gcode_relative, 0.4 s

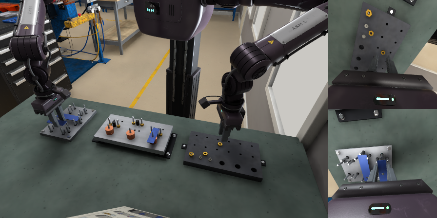R 516 -236 65, 0 0 -100, 97 23 0, 24. L 297 336 78, 0 0 -100, -86 -50 0, 24. Base. Camera 824 395 571, -69 -38 -61, -49 87 0

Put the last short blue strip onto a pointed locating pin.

T1 G91 G1 X-3.4 Y6.8 Z28.6 A-0.1 B0.1 C6.2 S0.0
